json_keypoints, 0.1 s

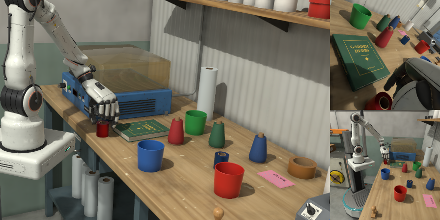R 244 328 59, 0 0 -100, 99 -16 0, 46, tips 21 20 176, 21 112 178, 9 62 105, -14 57 94, -31 56 85. Camera 899 -1310 715, -22 92 -31, 96 26 8
{"arm": {"points": [244.4, 327.8, 179.1, 212.0, 332.7, 59.1, 276.7, 322.3, 59.1], "thumb": [20.9, 20.2, 176.3], "index": [21.2, 112.4, 177.9], "middle": [9.0, 61.8, 105.4], "ring": [-14.3, 57.3, 93.5], "little": [-30.6, 55.8, 84.7]}}

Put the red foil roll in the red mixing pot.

{"arm": {"points": [244.5, 327.8, 179.1, 214.5, 332.4, 59.1, 274.3, 322.7, 59.1], "thumb": [20.9, 25.2, 176.3], "index": [21.2, 107.4, 177.9], "middle": [9.0, 61.8, 105.2], "little": [-30.2, 55.8, 84.4]}}
